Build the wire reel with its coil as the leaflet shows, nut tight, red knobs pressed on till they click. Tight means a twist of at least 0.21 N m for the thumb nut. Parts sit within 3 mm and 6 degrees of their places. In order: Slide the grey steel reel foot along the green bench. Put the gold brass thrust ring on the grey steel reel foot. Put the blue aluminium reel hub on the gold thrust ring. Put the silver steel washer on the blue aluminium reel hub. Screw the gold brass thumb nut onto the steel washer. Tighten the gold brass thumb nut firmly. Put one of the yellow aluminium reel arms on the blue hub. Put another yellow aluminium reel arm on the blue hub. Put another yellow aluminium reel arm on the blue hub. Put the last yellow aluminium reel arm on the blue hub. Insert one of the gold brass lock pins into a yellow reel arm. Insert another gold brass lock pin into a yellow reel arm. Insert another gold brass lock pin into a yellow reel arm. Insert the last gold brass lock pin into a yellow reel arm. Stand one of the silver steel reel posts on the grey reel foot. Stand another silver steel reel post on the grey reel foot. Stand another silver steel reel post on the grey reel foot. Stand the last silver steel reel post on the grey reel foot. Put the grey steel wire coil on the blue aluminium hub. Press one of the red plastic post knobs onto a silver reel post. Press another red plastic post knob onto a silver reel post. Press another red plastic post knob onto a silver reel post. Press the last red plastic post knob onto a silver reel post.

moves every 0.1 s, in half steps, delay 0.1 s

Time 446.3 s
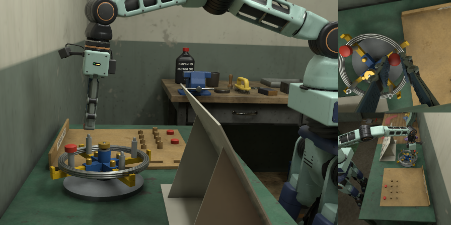C512 R450561508490600498478500598026e535475547

R500510500
R500512500
R500510500
R500508500
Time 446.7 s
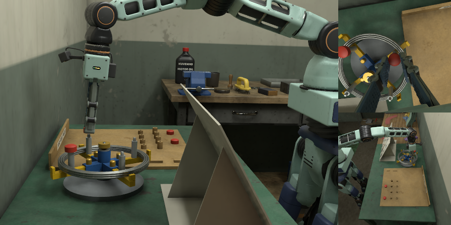C512 R450564508490600498478500598026e534476547

R500506500
R500506500
R500506500
R500508500
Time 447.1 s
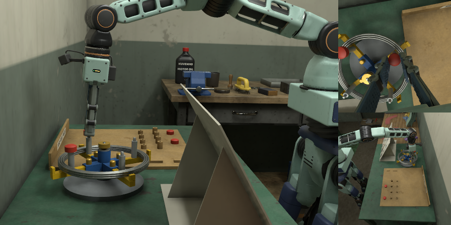C512 R450565508490600498478500598026e534477547

R500508500
R500506500
R500506500
R500508500
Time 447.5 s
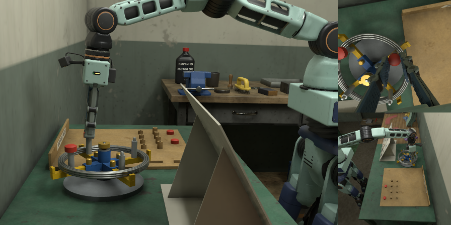C512 R450566508490599498478500598026e534477547

R500510500
R500510500
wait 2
R500508500
R500506500
R500502500
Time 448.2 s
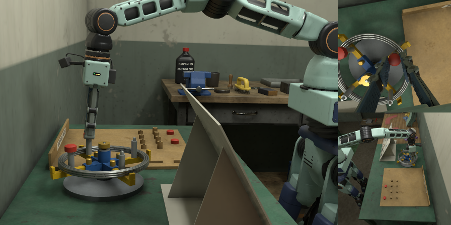C512 R450567508490599497478500598026e534477547

R500500500
R500498500
R500498500
R500496500
R500494500
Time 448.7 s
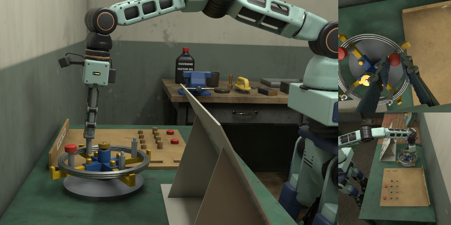C512 R450567508490600498478500598026e534477547

hold
hold
hold
R500502500
R500506500
